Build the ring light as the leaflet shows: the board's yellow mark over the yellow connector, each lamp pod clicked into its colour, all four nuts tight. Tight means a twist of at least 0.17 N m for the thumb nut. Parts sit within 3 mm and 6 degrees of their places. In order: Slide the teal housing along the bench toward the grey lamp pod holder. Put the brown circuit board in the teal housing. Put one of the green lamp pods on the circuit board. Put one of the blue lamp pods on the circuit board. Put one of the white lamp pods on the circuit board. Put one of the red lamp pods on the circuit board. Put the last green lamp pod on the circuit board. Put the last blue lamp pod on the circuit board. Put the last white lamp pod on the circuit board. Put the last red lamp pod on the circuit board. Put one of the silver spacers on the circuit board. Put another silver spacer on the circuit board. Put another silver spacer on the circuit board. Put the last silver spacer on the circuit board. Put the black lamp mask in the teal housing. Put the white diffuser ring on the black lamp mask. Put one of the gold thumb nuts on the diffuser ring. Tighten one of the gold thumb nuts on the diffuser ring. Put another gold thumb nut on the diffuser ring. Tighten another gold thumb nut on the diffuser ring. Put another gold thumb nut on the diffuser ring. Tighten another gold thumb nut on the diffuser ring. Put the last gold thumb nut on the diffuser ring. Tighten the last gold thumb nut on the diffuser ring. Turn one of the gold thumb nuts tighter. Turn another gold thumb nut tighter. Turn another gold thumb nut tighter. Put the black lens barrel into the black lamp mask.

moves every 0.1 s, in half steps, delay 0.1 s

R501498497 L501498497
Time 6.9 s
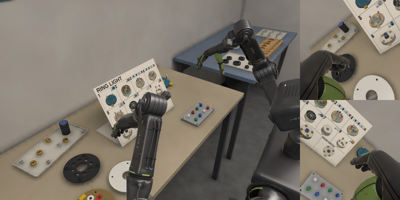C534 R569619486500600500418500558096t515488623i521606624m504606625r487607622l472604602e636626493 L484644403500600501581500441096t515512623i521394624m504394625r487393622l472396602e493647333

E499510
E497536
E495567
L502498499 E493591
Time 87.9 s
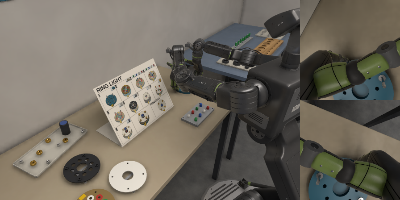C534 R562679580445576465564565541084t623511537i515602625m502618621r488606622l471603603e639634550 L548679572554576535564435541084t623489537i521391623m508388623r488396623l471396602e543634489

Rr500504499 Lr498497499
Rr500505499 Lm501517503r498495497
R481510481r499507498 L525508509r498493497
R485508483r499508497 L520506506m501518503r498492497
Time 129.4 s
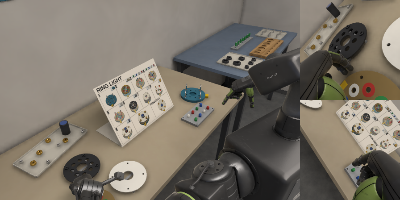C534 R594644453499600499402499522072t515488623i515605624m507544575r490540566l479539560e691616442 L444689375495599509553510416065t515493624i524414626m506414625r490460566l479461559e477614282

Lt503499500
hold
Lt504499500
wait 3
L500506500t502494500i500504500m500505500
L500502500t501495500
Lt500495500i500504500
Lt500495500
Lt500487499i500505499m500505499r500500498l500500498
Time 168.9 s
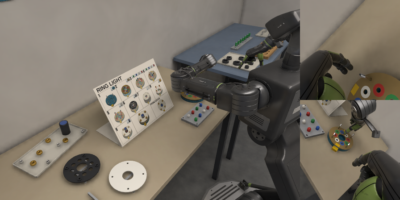C534 R641645542499600499402499522072t515488623i515605624m507544575r490540566l479539560e738616531 L555677556486599496581509442069t514496624i524411625m507411626r490459566l479461560e535631482

L501458472507516478500
L505468458505522484500e454490454
L509480442503528492500
L511490431499532497500
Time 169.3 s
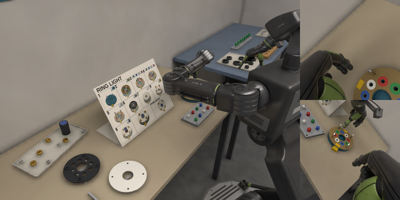C534 R641645542499600499402499522072t515488623i515605624m507544575r490540566l479539560e738616531 L556669549499600501572502431069t514495624i524411625m507411626r490459566l479461560e526628473

L513496428498534499500
L513500428498534499500
L514500426500534500500e465498437
L514498426500532500500
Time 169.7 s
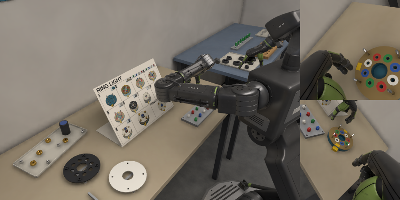C534 R641645542498600499402499522072t515488623i515605624m507544575r490540566l479539560e738616531 L560669533500600501552501415069t514495624i524411625m507411626r490459566l479461560e517629461

L515498429498532499500
L516500432498534499500
L514502438500532500500
L510508447500526500500
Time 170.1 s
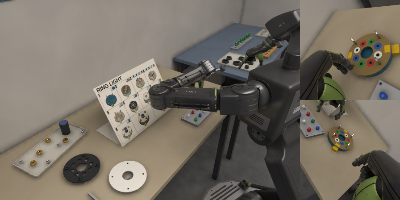C534 R641645542499600499402499522072t515488623i515605624m507544575r490540566l479539560e738616531 L563669518500600501529501404069t514496624i524411625m507411626r490459566l479461560e510628447

L507516459498520499500
L506526468498514499500
L503534476500512500500
L502538482500510500500
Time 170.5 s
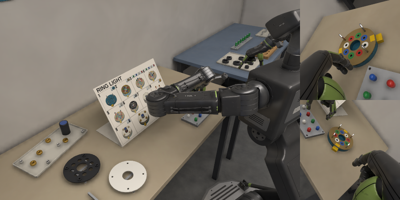C534 R641645542499600499402499522072t515488623i515605624m507544575r490540566l479539560e738616531 L565674510500600501515501401069t514495624i524411625m507411626r490459566l479461560e508630437

L501530487500508500500
L501520491
L500510496
hold
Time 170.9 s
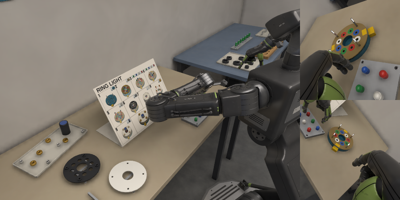C534 R641645542499600499402499522072t515488623i515605624m507544575r490540566l479539560e738616531 L565680507500600501510501401069t514495624i524411625m507411626r490459566l479461560e508634433

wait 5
L500500500
hold
hold
L499498497
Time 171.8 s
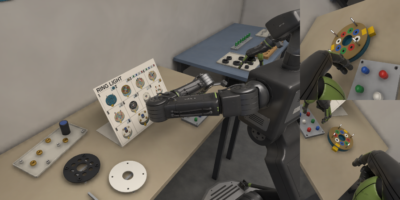C534 R641645542499600499402499522072t515488623i515605624m507544575r490540566l479539560e738616531 L565680508500600501510501401069t514495624i524411625m507411626r490459566l479461560e508634433

Lt501489500i500511500m500512500
Li500512500
Lt500489500i500511500m500512500
Lt500490500i500512500m500511500
Lt500491500i500505500m500506500
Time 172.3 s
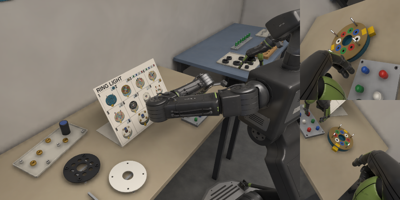C534 R641645542499600499402499522072t515488623i515605624m507544575r490540566l479539560e738616531 L565680508500600501510501401048t515485625i524423626m507423626r490459566l479461560e508634433

Lt500492500i500506500m500505500
Lt500492498i499506499m500506498l500500499
Lt500498500i500503500m500502500l500499500
Lt500492498i500504499m500504499r500500499l500500499
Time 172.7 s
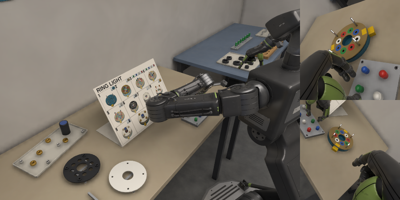C534 R641645542499600499402499522072t515488623i515605624m507544575r490540566l479539560e738616531 L565680508500600501510501401028t515475624i523431625m507432625r490459566l479461560e508634433

Lt500502501i501498501m500498501r500500501l500500501
Li500498500r500500501
Li500498500
hold
Ll500500499
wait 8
L499502497
L499508497501502498500e499498497
